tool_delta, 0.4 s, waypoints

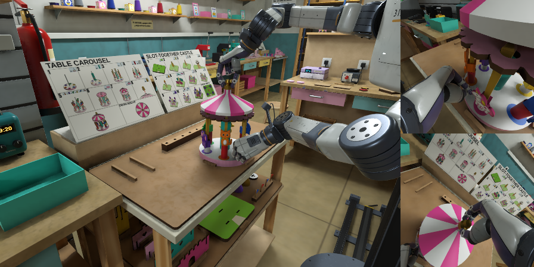R 103 175 878, -1 100 -1, -83 0 55, 19, tips 16 29 124, 24 64 125, 6 61 125, -10 43 56, -22 42 51. L 137 422 790, -22 81 54, 93 1 36, 0, tips 9 -52 121, 19 -43 123, 6 -46 63, -10 -43 56, -22 -42 51. Base. Camera 471, 0 39 92, 100 0 0

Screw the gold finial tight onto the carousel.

R501501501500500439517t499492500i500510500m500511500r500497503l500498502 L496500504500499500500t507494498i501507497m500501500r500500500l500500500
